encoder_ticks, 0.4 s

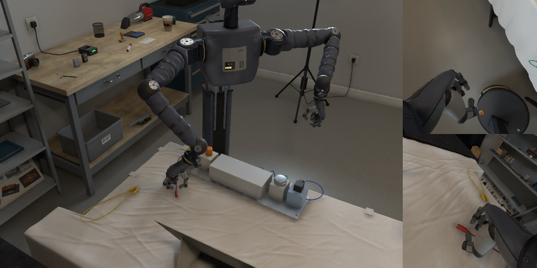R joints 79 45 -123 90 -124 80 -17, 492 -392 24, 13 -2 -99, -16 -99 0, 12, tips 17 28 107, 17 66 108, 6 44 74, -10 40 66, -21 39 60. L joints 63 93 -95 128 71 -60 95, 304 343 124, -30 -55 -78, -48 -62 62, 11, tips 17 -29 106, 17 -66 108, 6 -43 74, -10 -40 66, -22 -39 60. Torso joints 720. Base. Camera 1637 -622 1081, -80 24 -55, 29 96 0
2942,2565,645,3068,639,2963,1857,12,17,28,107,17,66,108,6,44,74,-10,40,66,-21,39,60,2769,3103,968,3504,2861,1362,3125,11,17,-29,106,17,-66,108,6,-43,74,-10,-40,66,-22,-39,60,720,0,0,2048

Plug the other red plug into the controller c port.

2900,2532,649,2999,634,2926,1858,12,17,28,106,17,67,107,6,44,74,-10,40,66,-21,39,59,2769,3102,968,3504,2861,1362,3125,11,17,-29,106,17,-66,108,6,-43,74,-10,-40,66,-21,-39,59,720,0,0,2048
